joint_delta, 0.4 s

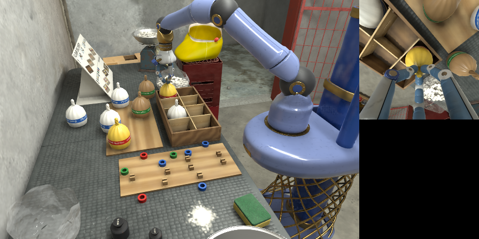R joints 33 47 -29 69 23 69 12, 435 -431 144, 0 0 -100, 28 -96 0, 8, tips 0 -11 147, 10 6 147, -11 7 146. Torso joints 456. Base. Camera 618 690 632, -18 -83 -53, -98 22 -1

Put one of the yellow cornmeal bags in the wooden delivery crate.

R502515506511505472495492t500510495i487490492m512495493 B500500500
